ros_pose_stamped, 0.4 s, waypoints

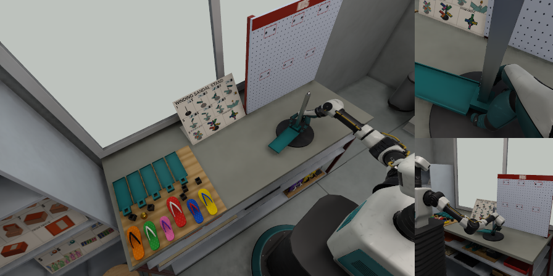R 494 -455 57, 0 48 -88, 100 2 1, 56, tips 14 12 124, 23 83 125, 7 82 126, -10 41 59, -22 41 53. Base. Camera 169 356 1025, 53 -31 -79, -63 -76 -12
pose: {position: {x: 0.4941, y: -0.4547, z: 0.0573}, orientation: {x: -0.677, y: -0.694, z: -0.176, w: 0.173}}
gripper: {position: 0.0559}
thumb: {thumb_x: 0.0144, thumb_y: 0.0119, thumb_z: 0.1243}
index: {index_x: 0.0231, index_y: 0.0833, index_z: 0.1255}
middle: {middle_x: 0.0066, middle_y: 0.0823, middle_z: 0.1257}
ring: {ring_x: -0.0102, ring_y: 0.0415, ring_z: 0.0589}
little: {little_x: -0.0221, little_y: 0.0405, little_z: 0.0532}
base: {forward: 0.0000, left: 0.0000, turn_left: 0.000}

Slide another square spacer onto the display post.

pose: {position: {x: 0.4954, y: -0.4688, z: 0.0823}, orientation: {x: -0.677, y: -0.694, z: -0.176, w: 0.173}}
gripper: {position: 0.0550}
thumb: {thumb_x: 0.0154, thumb_y: 0.0120, thumb_z: 0.1243}
index: {index_x: 0.0237, index_y: 0.0818, index_z: 0.1255}
middle: {middle_x: 0.0066, middle_y: 0.0823, middle_z: 0.1249}
ring: {ring_x: -0.0102, ring_y: 0.0408, ring_z: 0.0644}
little: {little_x: -0.0215, little_y: 0.0396, little_z: 0.0575}
base: {forward: -0.0002, left: 0.0007, turn_left: 0.001}
